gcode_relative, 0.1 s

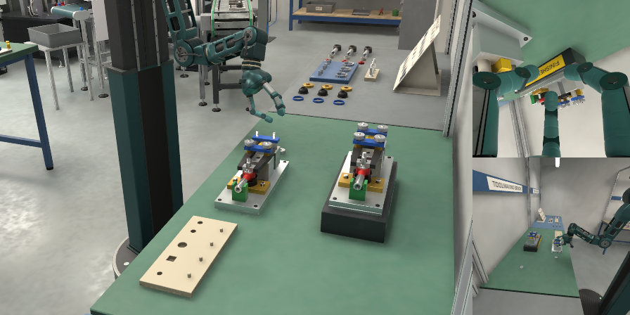R 522 44 152, 68 7 -73, 53 64 55, 35, tips 0 -26 152, 23 13 152, -22 13 152. Base. Camera 1481 -1060 699, -65 63 -43, 70 71 -2

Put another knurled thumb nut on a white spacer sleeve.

G91 G1 X-0.4 Y2.4 Z-1.5 A-5.3 B0.7 C6.5 S35.2
